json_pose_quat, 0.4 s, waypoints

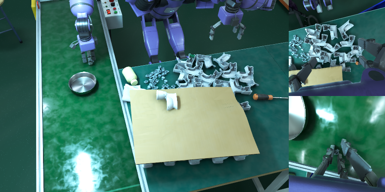R 335 -568 28, 0 0 -100, -99 -12 0, 17. L 558 125 251, 0 0 -100, 0 100 0, 128. Camera 1582 -552 1185, -61 16 -78, 23 97 1
{"right": {"position": [0.335, -0.568, 0.028], "rotation": [0.000, -0.747, 0.665, -0.002], "gripper": 0.017}, "left": {"position": [0.558, 0.125, 0.251], "rotation": [0.000, 0.000, 1.000, 0.002], "gripper": 0.128}}

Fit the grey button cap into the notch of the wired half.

{"right": {"position": [0.338, -0.571, 0.079], "rotation": [0.000, -0.747, 0.665, -0.003], "gripper": 0.016}}
